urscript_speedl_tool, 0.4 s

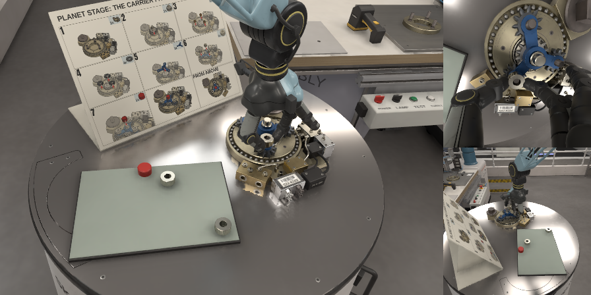R 139 517 604, 14 99 9, 81 -17 56, 22, tips 0 -25 175, 30 94 176, 0 20 177, -30 105 172. Base. Camera 584, 5 67 74, 100 -7 0

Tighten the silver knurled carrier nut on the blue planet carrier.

speedl(in_tool([-0.001, 0.002, -0.032, 0.00, 0.00, -0.01]), a=5)
rq_move(214)
set_thumb([0.000, -0.036, 0.011])
set_index([0.000, 0.002, -0.001])
set_middle([0.000, 0.048, 0.018])
set_ring([0.000, -0.003, 0.003])
set_base([0.000, 0.000, 0.000])
